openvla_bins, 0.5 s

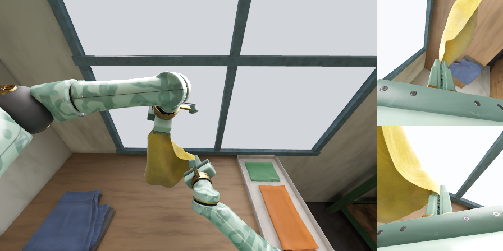R 31 146 610, -9 -38 92, 82 -55 -14, 2. L -106 14 497, -32 46 82, -1 87 -49, 2. Base. Head 0 38. Camera 1611, 0 -79 -62

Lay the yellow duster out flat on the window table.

147 111 124 98 143 74 0 120 137 146 142 134 126 3 128 128 128 128 128
